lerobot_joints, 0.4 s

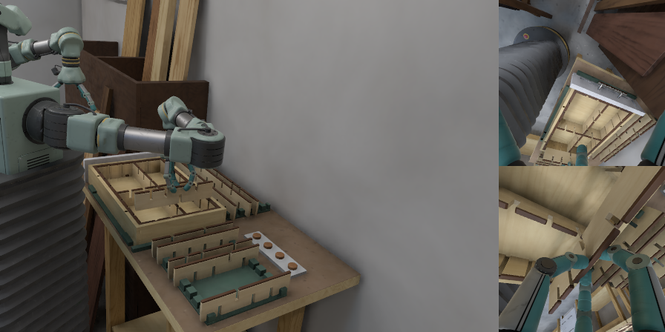R joints 84 70 -80 130 -144 142 -56, 325 -380 132, -15 -22 -96, -47 -84 27, 22, tips 0 1 139, 21 19 147, -20 18 148. L joints 99 39 -73 114 -126 137 53, 423 170 265, 0 0 -100, 89 45 0, 142, tips 0 109 127, 95 -55 129, -95 -55 129. Torso joints 394. Base. Camera -713 -1085 715, 85 38 -37, 44 -89 11
{"right_j1.pos": 83.7, "right_j2.pos": 70.4, "right_j3.pos": -80.3, "right_j4.pos": 130.3, "right_j5.pos": -143.5, "right_j6.pos": 141.7, "right_j7.pos": -56.0, "right_grip.pos": 15, "right_thumb_x.pos": 0.0, "right_thumb_y.pos": 1.4, "right_thumb_z.pos": 139.4, "right_index_x.pos": 20.8, "right_index_y.pos": 18.6, "right_index_z.pos": 147.3, "right_middle_x.pos": -20.5, "right_middle_y.pos": 18.3, "right_middle_z.pos": 147.7, "left_j1.pos": 99.2, "left_j2.pos": 38.8, "left_j3.pos": -72.7, "left_j4.pos": 113.6, "left_j5.pos": -125.6, "left_j6.pos": 137.2, "left_j7.pos": 53.2, "left_grip.pos": 100, "left_thumb_x.pos": 0.0, "left_thumb_y.pos": 109.2, "left_thumb_z.pos": 127.0, "left_index_x.pos": 94.9, "left_index_y.pos": -54.9, "left_index_z.pos": 129.0, "left_middle_x.pos": -94.9, "left_middle_y.pos": -54.8, "left_middle_z.pos": 129.0, "t1.pos": 394.2, "forward.pos": 0.0, "left.pos": 0.0, "turn_left.pos": 0.0}

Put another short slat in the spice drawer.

{"right_j1.pos": 79.2, "right_j2.pos": 70.7, "right_j3.pos": -78.7, "right_j4.pos": 130.6, "right_j5.pos": -143.9, "right_j6.pos": 138.7, "right_j7.pos": -54.0, "right_grip.pos": 5, "right_thumb_x.pos": 0.0, "right_thumb_y.pos": 23.0, "right_thumb_z.pos": 119.3, "right_index_x.pos": 15.6, "right_index_y.pos": 0.4, "right_index_z.pos": 142.4, "right_middle_x.pos": -12.8, "right_middle_y.pos": -1.6, "right_middle_z.pos": 141.5, "left_j1.pos": 97.8, "left_j2.pos": 39.0, "left_j3.pos": -72.7, "left_j4.pos": 114.5, "left_j5.pos": -126.2, "left_j6.pos": 136.3, "left_j7.pos": 54.0, "left_grip.pos": 100, "left_thumb_x.pos": 0.0, "left_thumb_y.pos": 109.3, "left_thumb_z.pos": 126.9, "left_index_x.pos": 95.7, "left_index_y.pos": -55.5, "left_index_z.pos": 128.0, "left_middle_x.pos": -95.7, "left_middle_y.pos": -55.4, "left_middle_z.pos": 128.0, "t1.pos": 404.7, "forward.pos": -0.1, "left.pos": -0.1, "turn_left.pos": 0.0}
